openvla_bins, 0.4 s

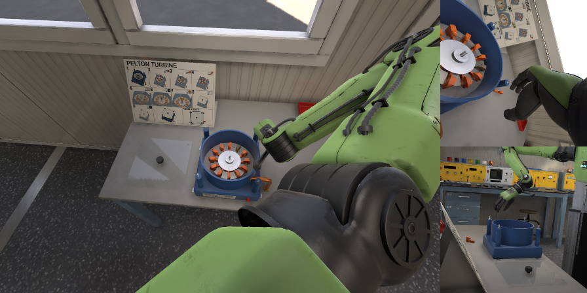R 176 -22 682, 44 27 86, -44 -76 47, 50, tips 15 14 124, 24 79 126, 7 80 125, -10 41 66. Base. Head -37 57. Camera 767, 0 -54 -84

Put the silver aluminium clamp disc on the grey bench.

84 127 121 115 89 95 139 128 127 128 128 128 128 128 128 128 128 128 128 128 128 128 128 128
